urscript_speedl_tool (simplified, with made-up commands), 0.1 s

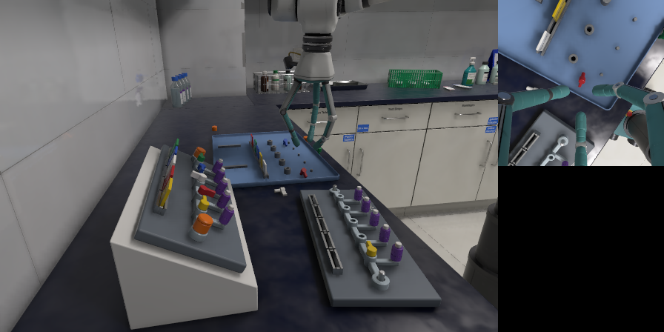R 135 224 691, -2 100 8, 99 1 12, 36, tips 0 -24 200, 21 12 200, -22 12 199. Base. Camera 326, -1 38 92, 100 2 0

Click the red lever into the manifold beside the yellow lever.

speedl(in_tool([-0.001, 0.001, 0.007, 0.00, -0.05, 0.05]), a=5)
rq_move(203)
set_thumb([0.000, 0.000, 0.000])
set_index([0.000, 0.000, 0.000])
set_middle([0.000, 0.000, 0.000])
set_base([0.000, 0.000, 0.00])
